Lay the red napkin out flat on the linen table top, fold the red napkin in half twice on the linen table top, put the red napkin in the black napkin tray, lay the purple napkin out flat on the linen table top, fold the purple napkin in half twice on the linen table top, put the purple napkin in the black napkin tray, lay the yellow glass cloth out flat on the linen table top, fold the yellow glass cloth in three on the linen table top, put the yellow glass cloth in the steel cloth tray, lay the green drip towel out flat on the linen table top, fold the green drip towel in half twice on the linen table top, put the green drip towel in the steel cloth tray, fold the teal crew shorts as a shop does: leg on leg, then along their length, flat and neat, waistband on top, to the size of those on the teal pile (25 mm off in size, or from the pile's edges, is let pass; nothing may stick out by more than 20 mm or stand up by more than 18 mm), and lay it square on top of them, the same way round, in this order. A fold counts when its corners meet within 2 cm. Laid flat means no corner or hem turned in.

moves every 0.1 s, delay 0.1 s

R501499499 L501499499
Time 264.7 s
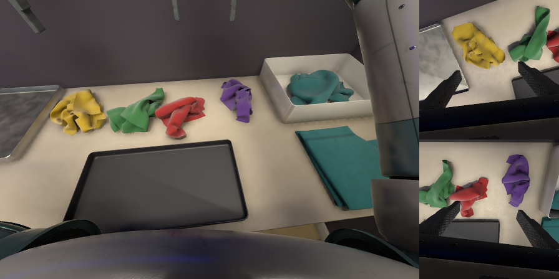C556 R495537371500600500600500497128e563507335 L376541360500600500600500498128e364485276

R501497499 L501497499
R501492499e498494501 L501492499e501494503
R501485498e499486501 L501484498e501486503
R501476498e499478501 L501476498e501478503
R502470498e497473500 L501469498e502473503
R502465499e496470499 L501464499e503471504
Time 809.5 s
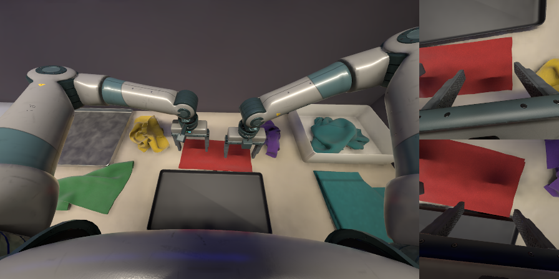C556 R531648333500600500600500497110e606541332 L480649342500600500400500503111e397565337

R501486509 L499486520
hold
hold
hold
L500499499
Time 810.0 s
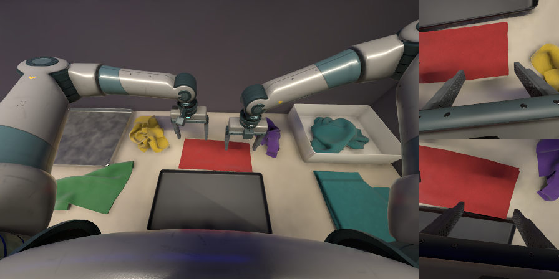C556 R532642337500600500600500497110e608537331 L479643351500600500400500503111e397560337

hold
R497500496500501500503e495499502 L503499504500500500497
R491503490 L508500512e511498505
R482508481500502500490 L517501523500501500494
R473514471500502500500 L527504533500503500500
R464521470500503500492 L537508534
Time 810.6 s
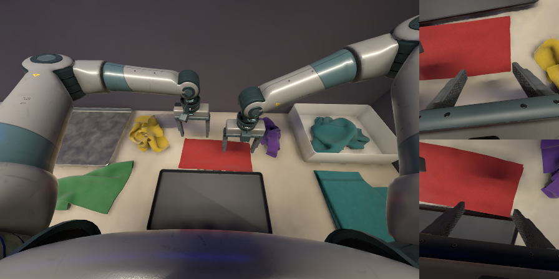C556 R528643334500600500600500496103e605537332 L483642356500600499400500504103e400559339

R458528476 L544514525501503500500
R456534484500502500500e450533519 L548522512
R457537491 L548531500
R463534495 L542534493501501499503e542523505
R472528498 L534530491
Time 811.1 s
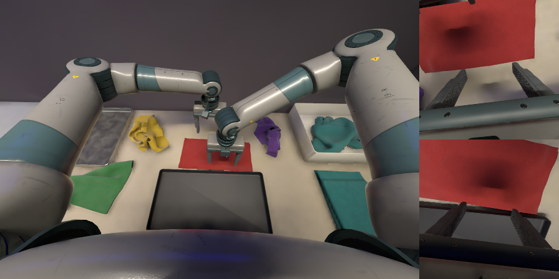C556 R512655326501600499600499493101e587547340 L501650363499600499400499507103e419564344

R482520499501500501500 L523522493501500499494
R490511499 L512512495
L505505497
hold
hold
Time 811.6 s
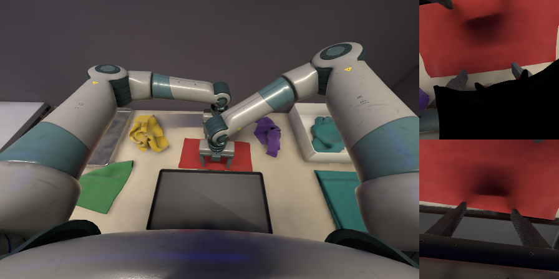C556 R505662326500600500600500493101e578555342 L508657362500600500400500507100e427569344

hold
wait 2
R500502499
R500505499
R500510499
R500513499
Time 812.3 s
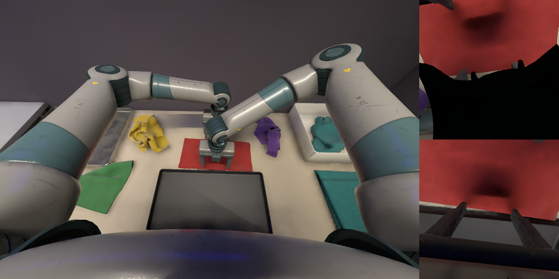C556 R505663326500600500600500493101e578555342 L508658362500600500400500507100e427569344

R500515499
R500515499
R500512499
R500509499
R500505499
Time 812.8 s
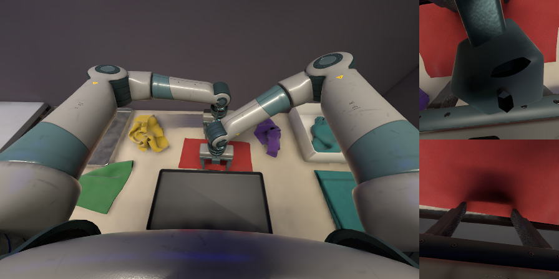C556 R505669326500600500600500493101e578560341 L508658361500600500400500507100e427569344

hold
hold
hold
R500500499500500500490
hold
hold
